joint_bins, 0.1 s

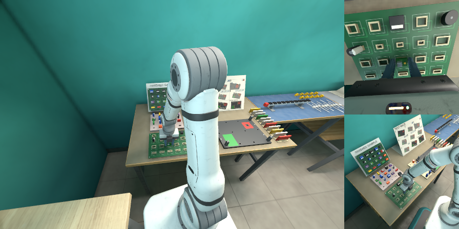R joints -3 17 135 0 27 14, 420 21 837, 0 0 -100, -18 -98 0, 34. Torso joints 431. Camera 4 126 1470, 71 -21 -67, -29 -96 0

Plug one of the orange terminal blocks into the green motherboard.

128 125 128 128 131 128 78 128
